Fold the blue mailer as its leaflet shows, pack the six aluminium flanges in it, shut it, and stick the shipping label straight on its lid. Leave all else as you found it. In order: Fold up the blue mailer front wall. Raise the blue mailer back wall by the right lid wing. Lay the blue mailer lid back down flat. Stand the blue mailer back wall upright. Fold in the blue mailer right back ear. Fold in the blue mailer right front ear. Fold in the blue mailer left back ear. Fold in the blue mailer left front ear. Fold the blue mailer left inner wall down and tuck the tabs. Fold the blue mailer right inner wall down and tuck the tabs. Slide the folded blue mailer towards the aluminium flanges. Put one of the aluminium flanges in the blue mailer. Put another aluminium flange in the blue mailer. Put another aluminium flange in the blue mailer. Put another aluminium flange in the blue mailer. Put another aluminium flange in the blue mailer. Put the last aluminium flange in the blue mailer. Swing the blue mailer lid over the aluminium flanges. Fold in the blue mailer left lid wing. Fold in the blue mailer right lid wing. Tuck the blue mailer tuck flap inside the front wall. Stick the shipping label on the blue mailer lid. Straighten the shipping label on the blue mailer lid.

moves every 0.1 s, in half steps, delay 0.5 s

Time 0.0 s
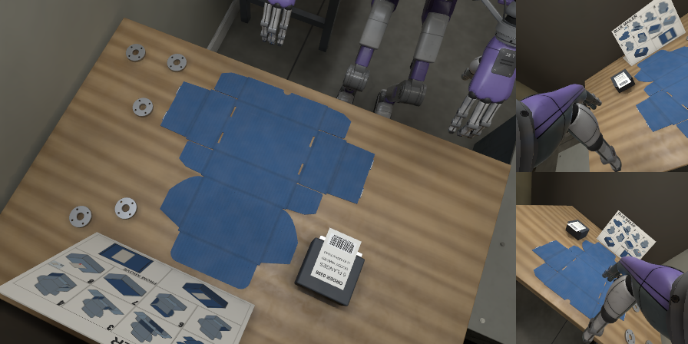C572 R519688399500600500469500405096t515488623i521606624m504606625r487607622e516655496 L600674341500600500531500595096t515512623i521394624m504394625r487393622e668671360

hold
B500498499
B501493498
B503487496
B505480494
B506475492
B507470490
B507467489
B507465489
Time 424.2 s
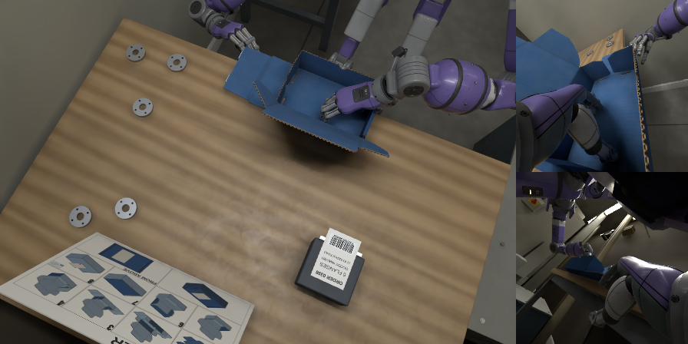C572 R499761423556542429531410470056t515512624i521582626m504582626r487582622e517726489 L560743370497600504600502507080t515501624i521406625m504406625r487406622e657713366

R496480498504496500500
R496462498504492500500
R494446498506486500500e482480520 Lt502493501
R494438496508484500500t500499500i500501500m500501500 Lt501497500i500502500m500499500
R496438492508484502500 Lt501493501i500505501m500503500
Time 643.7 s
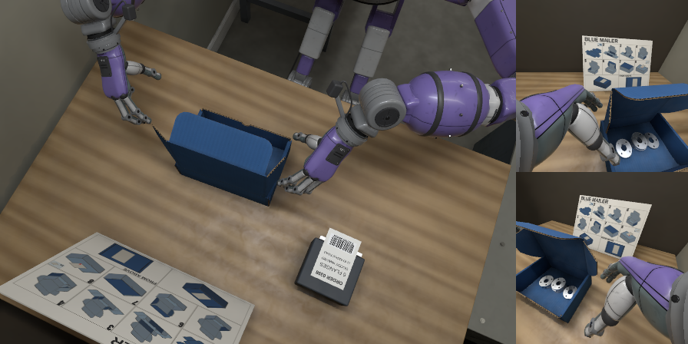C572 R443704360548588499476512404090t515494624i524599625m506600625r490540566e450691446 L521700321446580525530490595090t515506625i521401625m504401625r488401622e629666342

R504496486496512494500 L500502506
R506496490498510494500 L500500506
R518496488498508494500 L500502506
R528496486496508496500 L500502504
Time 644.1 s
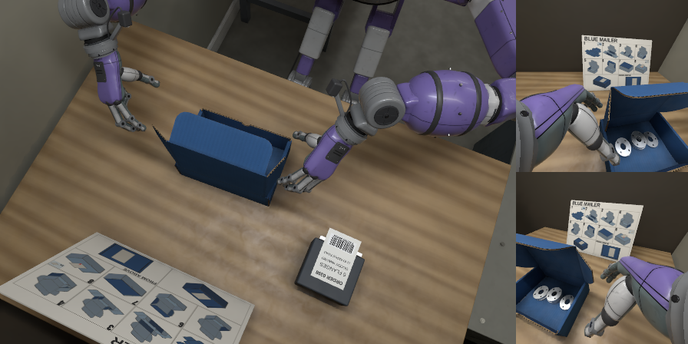C572 R442702354552585493469511406090t515494624i524599625m506600625r490540566e450691442 L521700322446580526530490595090t515506625i521401625m504401625r488401622e629666342

R530498486498506496500 L500502504
R528500488498504498500 L500500504
R522500492 L500500504
R516500496
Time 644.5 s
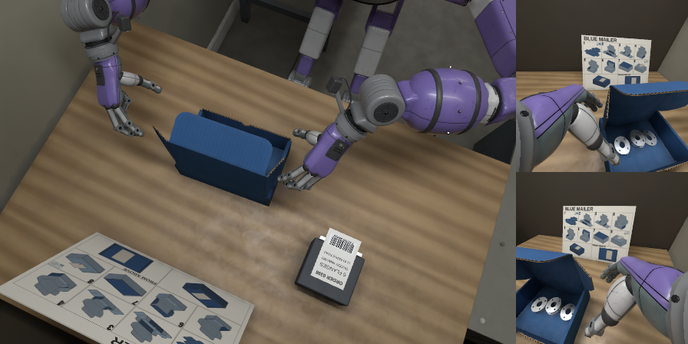C572 R443701351555582487462511408090t515494624i524599625m506600625r490540566e451692442 L521700324446580525530490595090t515506625i521401625m504401625r488401622e629666342

R508500498
hold
hold
hold
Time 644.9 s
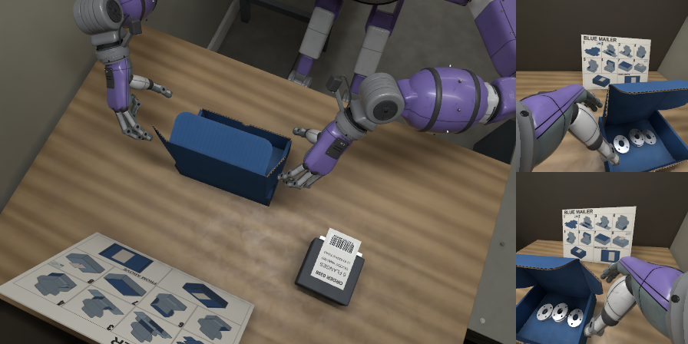C572 R449701348557581483458510410090t515494624i524599625m506600625r490540566e452694442 L521700324446580525530490595090t515506625i521401625m504401625r488401622e630666342

hold
hold
L500500502
hold
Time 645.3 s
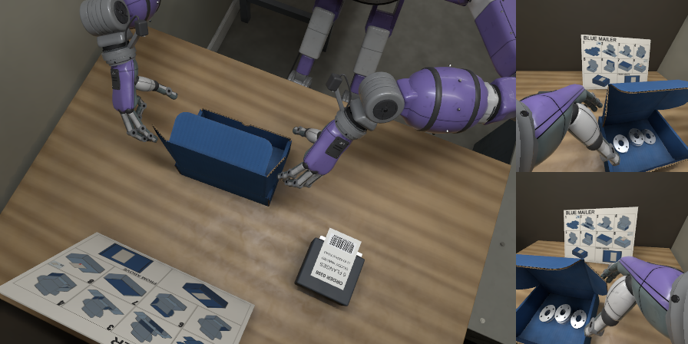C572 R451701347557580482458510410090t515494624i524599625m506600625r490540566e452695442 L521700325446580525530490595090t515506625i521401625m504401625r488401622e630667342

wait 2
R504500502 L498500502
R508500504 L496500504
R508502508 L496500506
R510502508 L496500508
R510500508 L498500508
R510500508 L498502508
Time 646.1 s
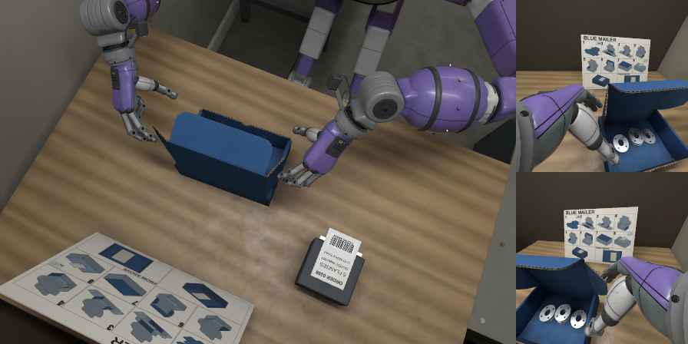C572 R452701348557581482458510410090t515494624i524599625m506600625r490540566e452695442 L521700325446580525530490595090t515506625i521401625m504401625r488401622e629667342

R512502508 L498502506
R512502506 L496502506
R512502506i500500501 L496500504
R510502504502500498500
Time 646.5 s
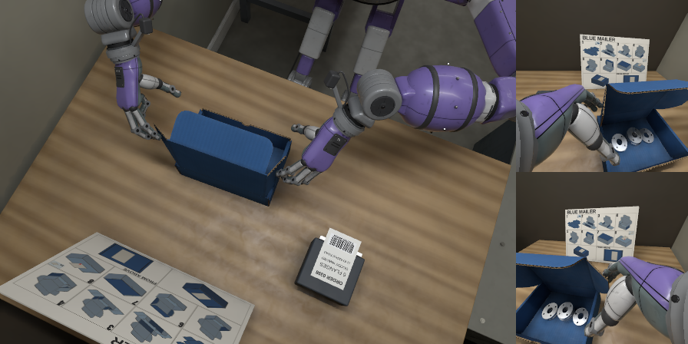C572 R453701349557581482458510410090t515494624i524599625m506600625r490540566e452696444 L520700326446580525530490595090t515506625i521401625m504401625r488401622e629667341

Ri500499501 L498500502
R504500500 Li501500501
Ri500497500
Li502500500
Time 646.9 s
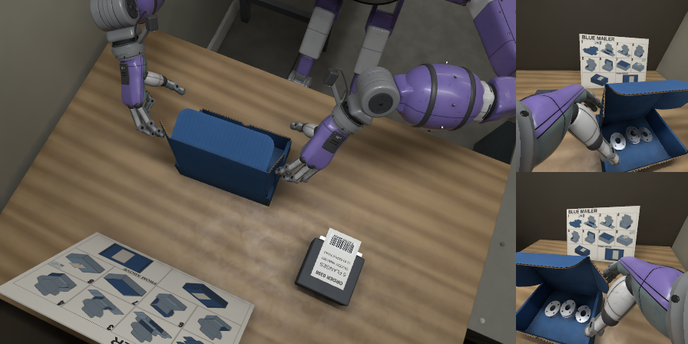C572 R456701351556581482457510410091t515494624i524600625m506600625r490540566e452696446 L519701328446580525530490595090t515506625i520401625m504401625r488401622e628667341

hold
hold
Ri501499501 Li501499499
hold
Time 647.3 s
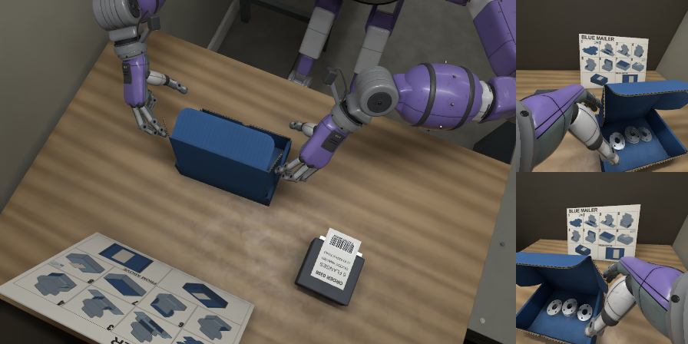C572 R457701351557580483457511410091t515494624i523601625m506600625r490540566e452696446 L519701328446580525530490595090t515506625i520401626m504401625r488401622e628667341

R504500500
R510500502 L498500502
R512502502 L496500502
R510502500
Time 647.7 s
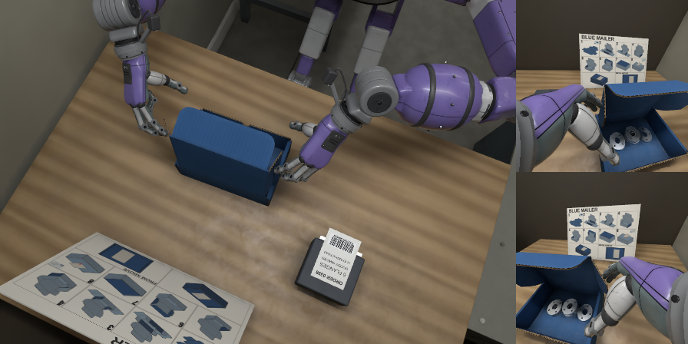C572 R457701351557580483457511410090t515494624i523599625m506600625r490540566e452696446 L519701328446580525530490595090t515506625i521401626m504401625r488401622e628667341

R510500498
R512500496 L498500500i500500501
R512500496
R510500496i502499499 L498500498
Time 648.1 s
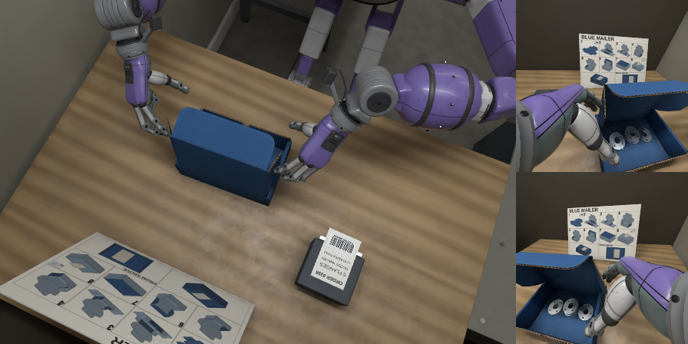C572 R458701351557580483457511410090t515494624i523599626m506600625r490540566e452696447 L519701328446580525530490595090t515506625i521400625m504401625r488401622e628667341

R510500496 L498500498
R510498496i503499499 L498500498i501501500
R510498496i503500500 L498500498
R510498496
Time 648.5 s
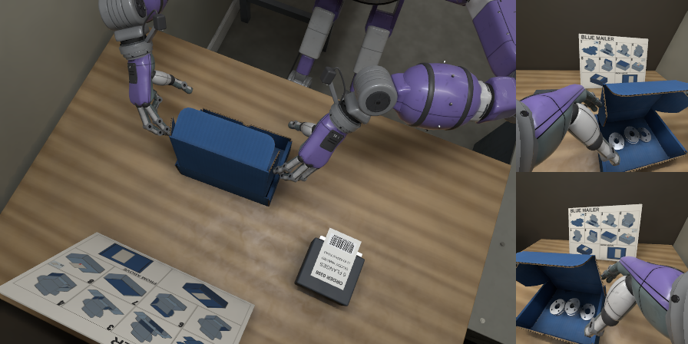C572 R460701351557580482457511410090t515494624i523599626m506600625r490540566e452697447 L518701328446580525530490595090t515506625i521400625m504401625r488401622e627667341

L498500500
Ri503499501
Li502502500
Ri503498501
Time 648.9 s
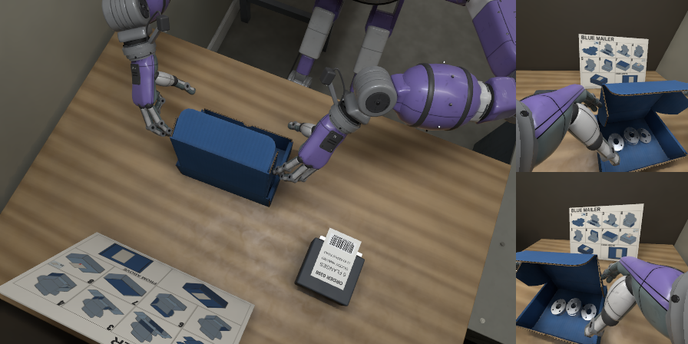C572 R461701350557580483457511410090t515494624i523599625m506600625r490540566e452697446 L518701328446580525529490595090t515506625i520400626m504401625r488401622e627667341

hold
hold
hold
R504500500 Li502502501
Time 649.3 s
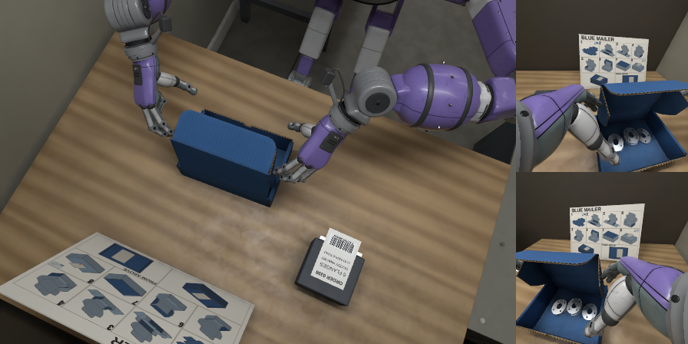C572 R462701350557580483457511410091t515494624i524600625m506600625r490540566e452697446 L518701327446580525529490595090t515506625i520400625m504401625r488401622e627667341

R508502500 L500500504
R508502502
R508502504 L500502506
R508502504i501498500 L500502506
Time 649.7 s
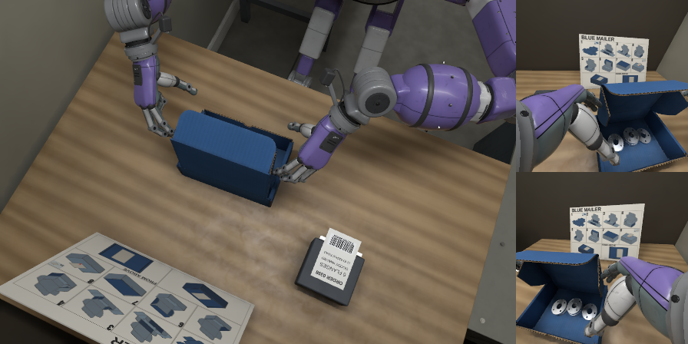C572 R462701350557580483457511410090t515494624i524600625m506600625r490540566e452697446 L518701327446580525529490595090t515506625i521400625m504401625r488401622e627667341

R508504504 L502502506
R508504504i501498501 L502502508
R508506506i501498501 L502504508
R508506506 L502504510
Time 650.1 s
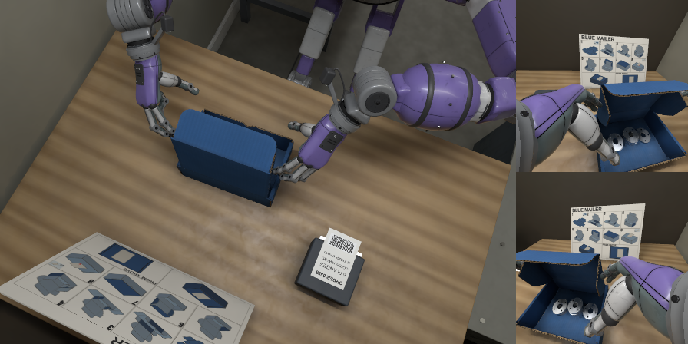C572 R463702350557580482457511410090t515494624i524600625m506600625r490540566e452697446 L518701328446580525529490595090t515506625i521401625m504401625r488401622e627667341

R508508508500498500500 L502506510
R508510510 L504508512
R508510510 L504508512i502502500
L502506508
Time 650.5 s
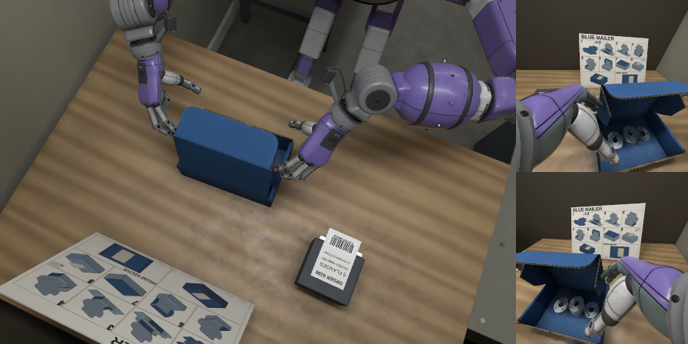C572 R464702351557580482457511410090t515494624i524599626m506600625r490540566e452698447 L519701329446580525529490595090t515506625i521401625m504401625r488401622e628667341

hold
hold
Li501502501
R502504500 L500502502
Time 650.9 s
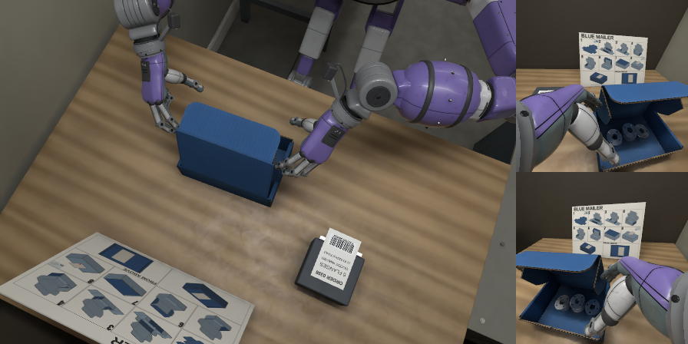C572 R465703353557580482457510410090t515494624i524599626m506600625r490540566e452698450 L520702331446580525529490595090t515506625i521401625m504401625r488401622e628668341

R504508506 L502506506
R506510512i501499500 L504510512
R506512514 L506512514
R506512512 L506512512i500501500e504498500
R506514512i501498500 L504514512
R506514512 L504514512
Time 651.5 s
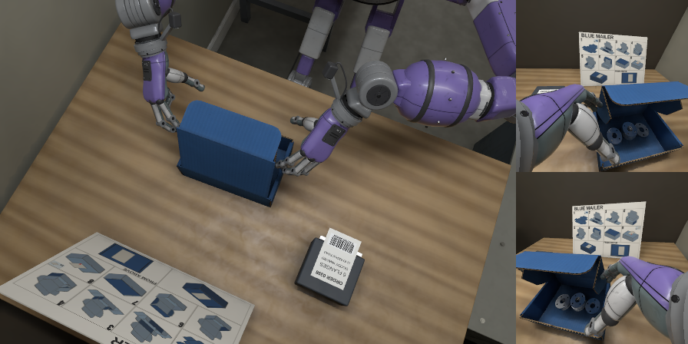C572 R466704354557580482457510410090t515494624i524599626m506600625r490540566e452699451 L520703332446580525529490595090t515506625i522401625m504401625r488401622e629668342

R506512512 L504514512
R506514512 L504514512
R506516512 L504514512
R504516510 L504516512
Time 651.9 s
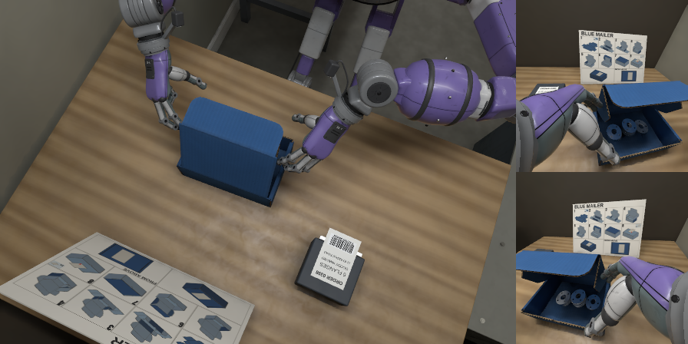C572 R466706356557580482457510410090t515494624i524600625m506600625r490540566e452699454 L521705334446580525530490595090t515506625i522401626m504401625r488401622e630669342

R504516510 L504518512
R504516510 L504516510
R502512506 L502510506i500500501
Ri500500501 Li500499500
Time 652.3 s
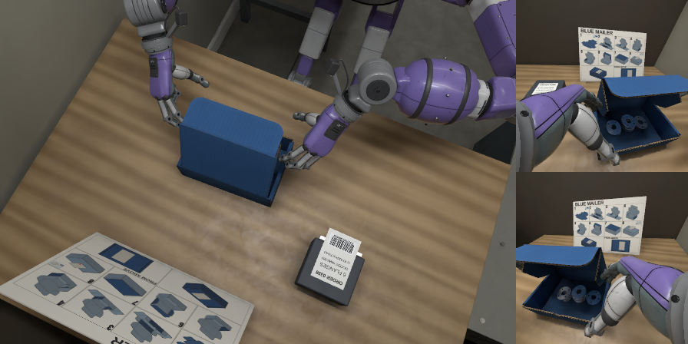C572 R468709359557580482457511410090t515494624i524599625m506600625r490540566e453700458 L522708337446580525530490595090t515506625i521401625m504401625r488401622e631670342

Ri499501500
hold
hold
hold
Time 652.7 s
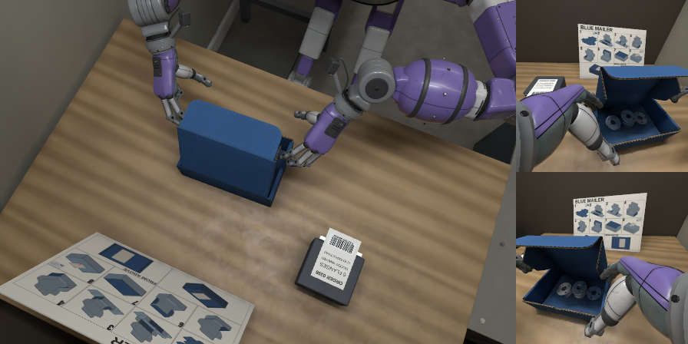C572 R469712361557580482457510410090t515494624i524599625m506600625r490540566e453701461 L523711339446580525530490595090t515506625i521402625m504401625r488401622e631673342

hold
hold
hold
hold
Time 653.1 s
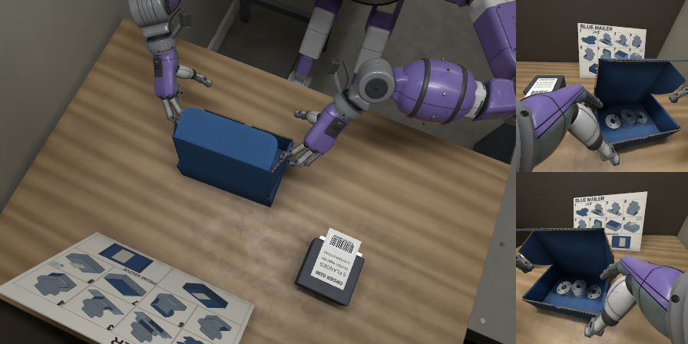C572 R469713361557580483458511410090t515494624i524599625m506600625r490540566e453701461 L523712339446580525530490595090t515506625i521401626m504401625r488401622e631673342

R488494502500498500500t500501500m500499500 L512496492500502498500t500499500i500501500
R476490502500494502500t500502500 L524494484500506498500t500497501i500502501m500501500r500502499
R466486500500490502500t500507501i500497500m500497500r500500499 L534490474500510498500t500500499i500502500m500502500r500501499
R458484496502488502500t500503500i500498500r500500501 L538490466500512498500t500499500m500501500r500504500
R458484490502486502500t500504501r500500501 L528490464500514496500t500489502i499506501m500503500r500504500e528480510
R462486484502484504500t500512501i500495501m500493501r500500498 L516490462500518496500t500498500i500502500m500504500r500505500
R468488478502482504500t500504500i500495500m500495500r500500499 L506490460500520496500t500498499i500503499m500505500r500505500
R470490474502482504500i500493500m500495500r501500500 L504492458500518496500t500497498i500503499m500505500r500505500
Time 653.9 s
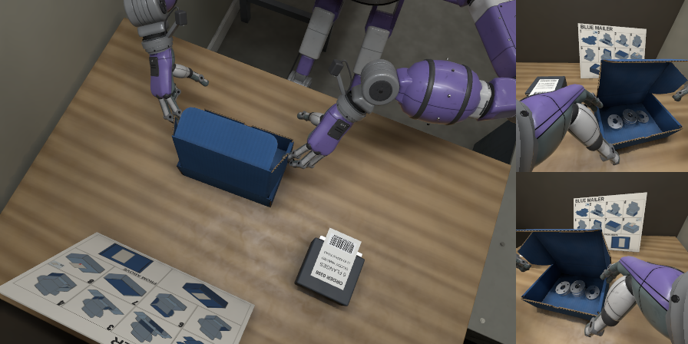C572 R466712362557581484459511409089t515495624i524599625m506599625r490540566e453700461 L525711338447581526532490594089t515505625i521401626m504401625r488401622e634672343

R472488470502482504500t500499499i500498499m500495500r500500501 L498488456498518496500t500493499i500507499m500505500r500505500
R476490466502482504500t500502499i500496499m500495500r500500501 L494490458498520496500t500491500i500506500m500507500r500505500
R478492462502482504500t500504500i500495500m500495500 L488490456498520496500t500496500i500505500r500505500
R482494456502482504500t500505500i500494500m500495500 L484490454498520496500t500497500i500506500m500507500r500505500
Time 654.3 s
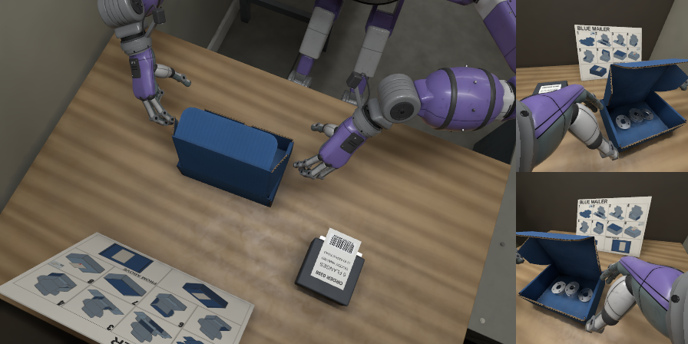C572 R457708359557582492470511405074t515505625i524594626m506594625r490540565e452697451 L531709330453582533543489589078t515499626i521406626m504405625r488407621e640668345

R486494448502482504500t500505500i500494500m500495500 L476490450498518496500t500497500r500505500e450494486
R490492442502482504500t500507500i500495500m500495500 L468492446498518496500t500494500i500505500m500507500r500505500
R492492440502482504500t500504500i500495500m500495500 L464494450498518496500t500491500i500505500r500505500
R494490442500482504500t500504500i500495500m500495500 L462494460498520498500t500495500i500505500m500505500r500505500
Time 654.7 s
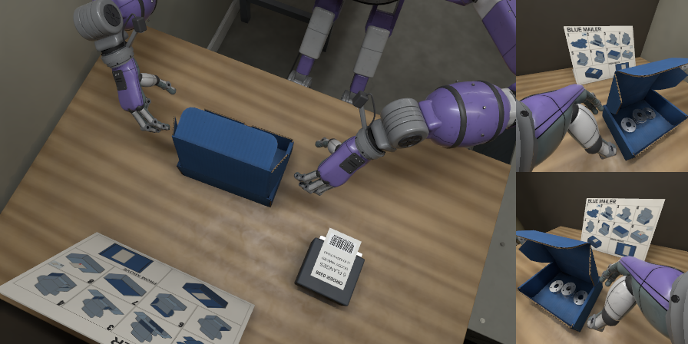C572 R452706354556583500482512402069t515505624i524589625m506588625r490540566e452695441 L531707322460584538554488583067t515493625i521412625m504411625r488412621e637667344

R502494456502484504500t500504500i500495500m500495500 L464496480500516498500t500497500i500505500m500505500r500505500
R514496470502488504500t500504500i500495500m500495500 L464496498500510498500t500497500i500505500m500505500r500505500
R526498482500492504500t500504500i500496500m500496500 L462498510498504498500t500496500
R530500488t500504500 L462500516t500492499i500504500
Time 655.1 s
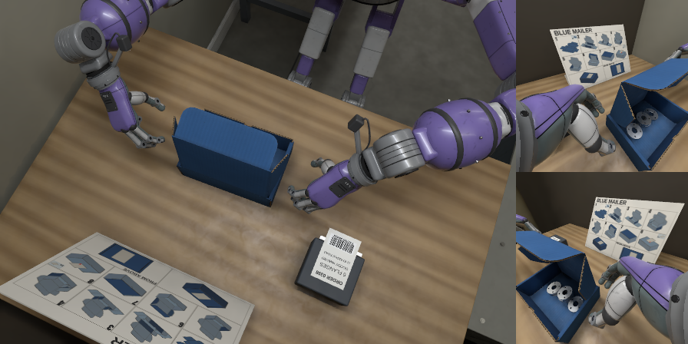C572 R448705344553584509495513401056t515511624i524582625m506582625r490540566e455688424 L527705311468585542565487575056t515489625i521418625m504418625r488418621e626667341

R530502492t500506499i500498500m500497499r500500499 L468500518t500499500i500501500
R524502494t500501500i500499500m500499500r500500501 L478500514e488492502
R514502496t500504500i500498500m500498500r500500499 L488500508t500502500
R506500498t500499500i500501500m500501500r500500501
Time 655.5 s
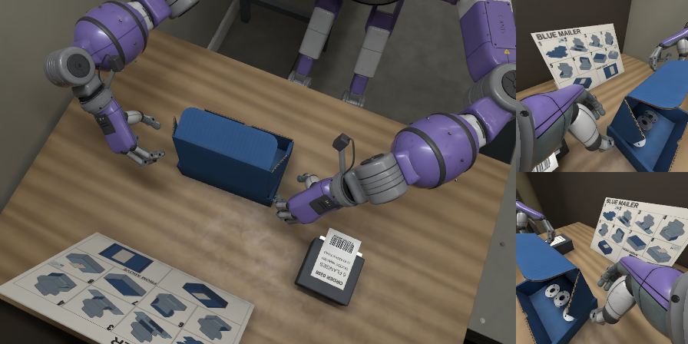C572 R449704334550585516507515401045t515516624i524576625m506576625r490540566e461677409 L519704306475585546573485567043t515483625i521424625m505425625r488424622e613667339

R502502500t500499500i500501500m500501500
hold
hold
hold
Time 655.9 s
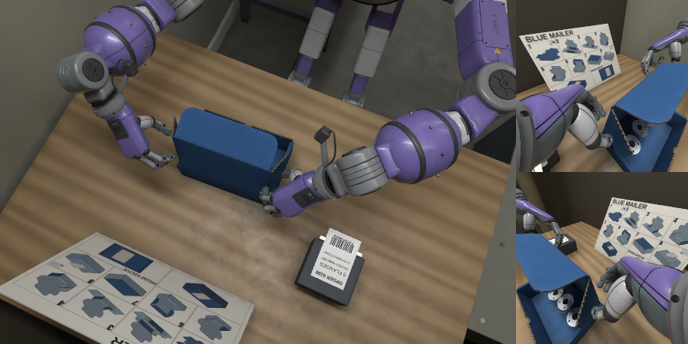C572 R455704332549586517509514401036t515521624i524573625m506572625r490540566e461680409 L513704310476586545573485567037t515479624i521427625m505427625r488426621e608666340

R504500500 L498500504
R510500500 L494500508
R512500500 L494500510
R512500498 L494500508498500502500
R510500498498500500500 L494500506
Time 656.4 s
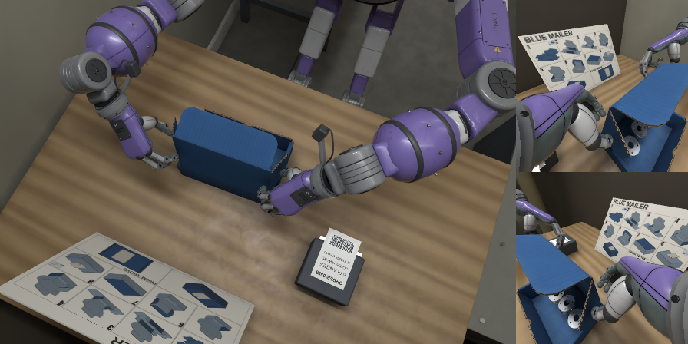C572 R456704332549586517508514401038t515520624i524574625m506573625r490540567e462681410 L512704310476586545573485567038t515480624i521427625m505427625r488426621e608666340

R510500498 L496502506
R508500500498502500500t502501500 L496502504498500500500
R508500500498500502500 L498502502496500500500
R508502502494500502500t502502500 L498500506494500502500
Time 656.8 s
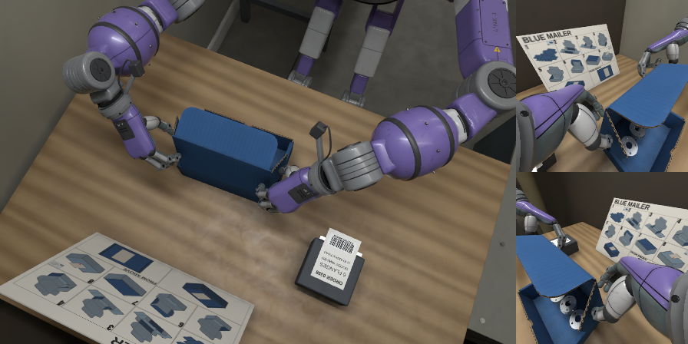C572 R458704332549586517508514401039t514520624i524574625m506573625r490540567e461682410 L511704312476586545573486567038t515479624i521427625m505427625r488426621e607666340

R510502504492500502500 L500502508492500504500
R508502508492500504500t502503500 L502502510492500504500
R508502506492500504500 L502502508492500504500
L500502506t501500501
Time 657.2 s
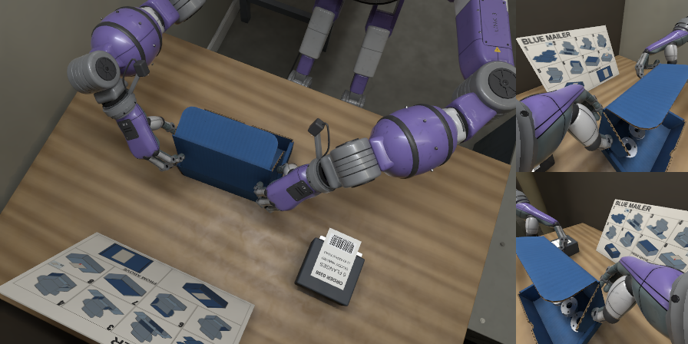C572 R460704332549586515508513401040t514519624i524574625m506573625r490540567e461684411 L510704312475586544573487567038t514480624i521427625m505427625r488426621e608666340

Rt503503500 L500502502t502500501
hold
R502500500 Lt502500500
hold
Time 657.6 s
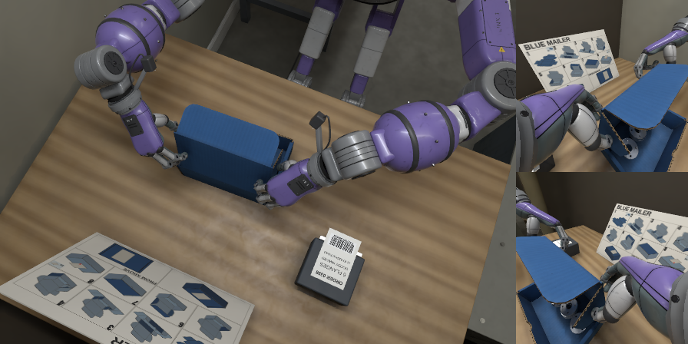C572 R461704333546588511508508401039t514519624i524574625m506573625r490540567e460687415 L510704314473588539573493568038t514480624i521427625m505427625r488426621e610666340

hold
R502502504494500502500 L502502504494500502500
R504504508488500504500 L504504510490500504500
R506506512486500504500 L506504514488500504500
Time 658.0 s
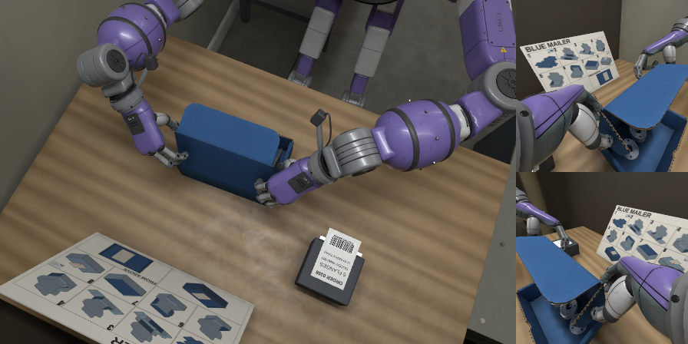C572 R461704333546588509508506401039t515520624i524574625m506573625r490540567e460688416 L510704314472588538573494568038t515480625i521427625m505427625r488426621e612666340

R506506514488502504500 L504504514486500506500
R506508514486502506500 L504506512486500506500e524494500
R506508514486500506500e490524538 L506506514486500506500t501500499
R506508514486500506500 L506506514486500506500
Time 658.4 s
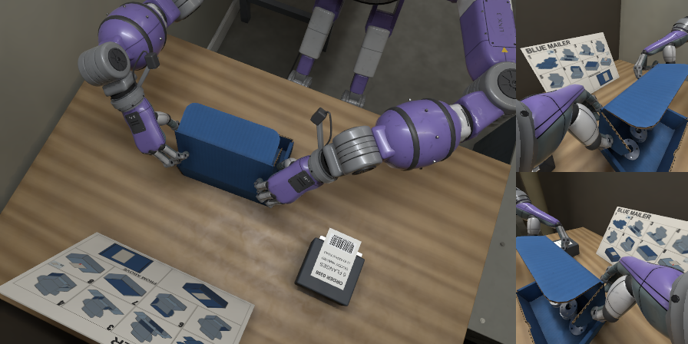C572 R462705334545589507508504400038t516520624i524574625m506573625r490540567e459689417 L510705315471589535573497568038t515480625i521427625m505427625r488426621e612666340

R504506512484500506500 L504506512484500506500
R506510512486500504500t501500500 L504512512486500506500
R506510512486500504500 L504510512488500506500t501499500
R506508510486500504500t500500501 L504508510488500504500
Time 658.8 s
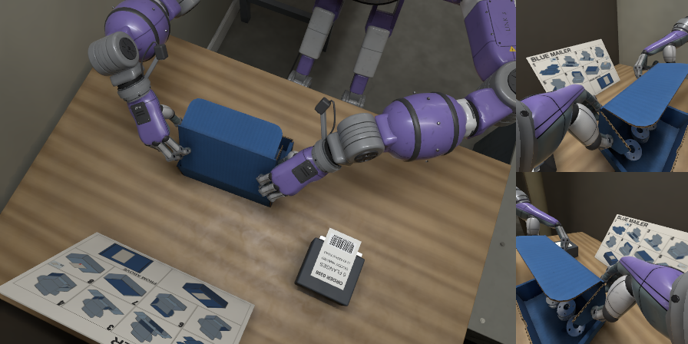C572 R463706336541591497507494400037t516521624i524574625m506573625r490540567e458695424 L511706317468591526573506568038t515480625i521427625m505427625r488426621e617666340

R504506508488500504500t500500501 L502508510488500504500t500499501
R502504506 L502504506492500504500
R502502502498500502500t501500500
hold
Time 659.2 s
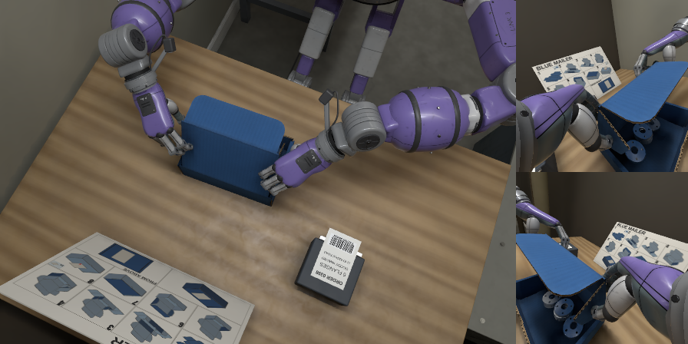C572 R464707338538592487508483402037t516522624i524574625m506573625r490540567e456699432 L512707320464592516573517566039t515480624i521427625m505427625r488426621e622667340

hold
hold
Rt501499499 Lt501499500
hold
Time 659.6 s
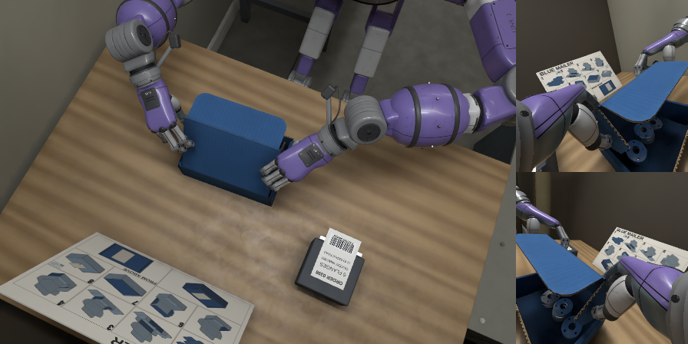C572 R464708340535592481509477403037t515521625i524574625m506573625r490540567e456702437 L513708321461592509572524565039t515480625i521427625m505427625r488426621e624669341

hold
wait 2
R502506506492500502500 L502506506492500502500
R504510512486500506500t501505500i500498500m500498500r500500498 L504512514486500506500
R506514516484500506500t501508499i500496499m500496499r500500497 L506514518484500506500t500498499
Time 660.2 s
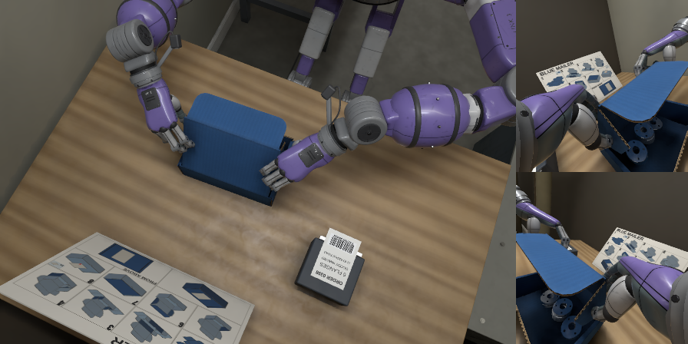C572 R464708340535592481509477403038t515520624i524574625m506573625r490540567e456702437 L513708321461592510572524565039t515480625i521427625m505427625r488426621e624669341

R506512514482500506500t501508499 L506512516484500506500e514522506
R506514512482500506500t501505500i500496500r500500497 L506514512482500508500
R504514512482500508500t501503500i500497500r500500497 L504514512482500508500t501500500
R506516514484500508500t501501500i500498500m500501501 L506516512484500506500
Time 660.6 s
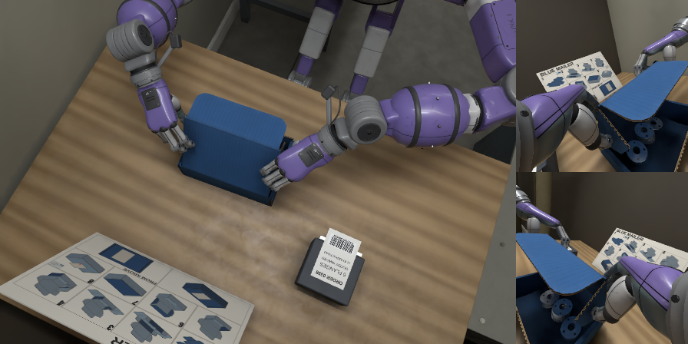C572 R464709340534591479509474404039t515520624i524574625m506573625r490540567e456703438 L513709321461592508572525564038t515480625i521427625m505427625r488426621e625669341

R506518514486500506500t501500500r500500498 L506516510484500506500t501503500i500499500m499498500r500498500
R504518512490500504500t501499500i500499500m500502501r500501500 L506516510490500506500
R502518514t501497500i499500500m500503500r500500503 L508514514494500502500t501504500i500498500m500497500r500497500
R498518514498498502500t501492500i500504500m500507500r500500505 L510514514t501505500i500496500m500496500r500496500e510508502
